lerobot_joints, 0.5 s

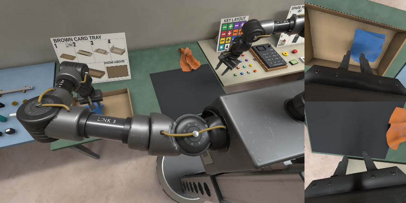R joints 100 32 -114 109 -65 3 54, 494 -212 902, 0 9 -100, 93 37 3, 45. L joints 104 76 -122 94 -72 2 -72, 411 587 877, 0 0 -100, -1 100 0, 28. Torso joints 736. Base. Camera -11 393 1606, 46 -15 -88, -22 -97 4
{"right_j1.pos": 99.8, "right_j2.pos": 32.2, "right_j3.pos": -113.9, "right_j4.pos": 109.1, "right_j5.pos": -65.0, "right_j6.pos": 3.1, "right_j7.pos": 53.9, "right_grip.pos": 41, "left_j1.pos": 103.9, "left_j2.pos": 75.7, "left_j3.pos": -121.6, "left_j4.pos": 94.2, "left_j5.pos": -71.7, "left_j6.pos": 2.1, "left_j7.pos": -71.7, "left_grip.pos": 25, "t1.pos": 736.1, "forward.pos": 0.0, "left.pos": 0.0, "turn_left.pos": 0.0}

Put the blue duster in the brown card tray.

{"right_j1.pos": 99.8, "right_j2.pos": 32.2, "right_j3.pos": -113.9, "right_j4.pos": 109.1, "right_j5.pos": -65.0, "right_j6.pos": 3.1, "right_j7.pos": 53.9, "right_grip.pos": 41, "left_j1.pos": 99.7, "left_j2.pos": 74.4, "left_j3.pos": -121.1, "left_j4.pos": 83.6, "left_j5.pos": -61.4, "left_j6.pos": 4.0, "left_j7.pos": -82.0, "left_grip.pos": 6, "t1.pos": 736.1, "forward.pos": 0.0, "left.pos": 0.0, "turn_left.pos": 0.0}
